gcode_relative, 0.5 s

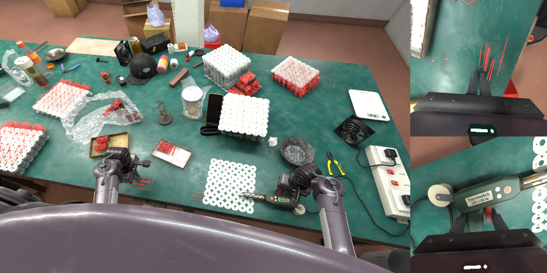R 406 -276 765, 0 0 -100, 17 99 0, 54. L 335 378 768, 0 1 -100, -99 -13 0, 5. Base. Head 12 58. Camera 121 14 1566, 52 11 -85, 21 -98 0

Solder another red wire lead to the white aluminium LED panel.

T1 G91 G1 X-0.2 Y0.2 Z16.2 A-0.2 B-0.4 C0.2 S44.5
T2 G91 G1 X0.1 Y-2.4 Z-5.3 A0.0 B0.0 C0.0 S7.4
